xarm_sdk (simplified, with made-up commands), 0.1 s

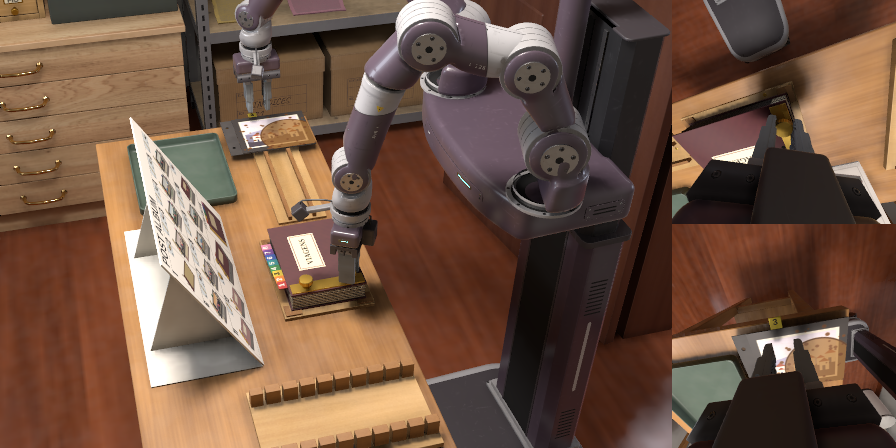R 376 -514 925, 0 1 -100, -100 5 0, 28. L 370 83 931, -1 0 -100, 54 84 0, 23. Base. Camera 842 1343 2129, -26 -73 -63, -95 32 2
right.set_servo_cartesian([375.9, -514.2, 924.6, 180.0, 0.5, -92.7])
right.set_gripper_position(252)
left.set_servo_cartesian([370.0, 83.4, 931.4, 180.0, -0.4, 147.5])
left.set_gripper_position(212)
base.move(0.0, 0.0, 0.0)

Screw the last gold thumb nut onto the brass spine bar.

right.set_servo_cartesian([375.9, -514.1, 924.8, 180.0, 0.5, -92.5])
left.set_servo_cartesian([369.5, 83.9, 930.8, 180.0, -0.5, 125.5])
left.set_gripper_position(140)
base.move(0.2, 0.1, 0.0)
